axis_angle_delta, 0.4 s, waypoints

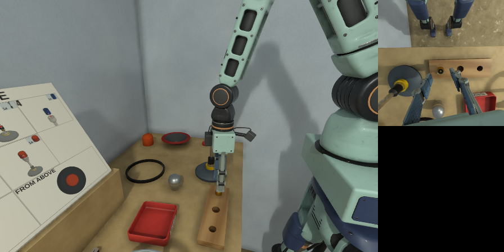R 351 -11 80, 0 0 -100, -23 97 0, 54. Base. Camera 315 494 455, 25 -90 -35, -97 -26 -1

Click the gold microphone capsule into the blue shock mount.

position: 0.0 0.0 -0.4; rotation: 0.48 -0.67 0.57 0.3
base: 0.0 0.0 0.0
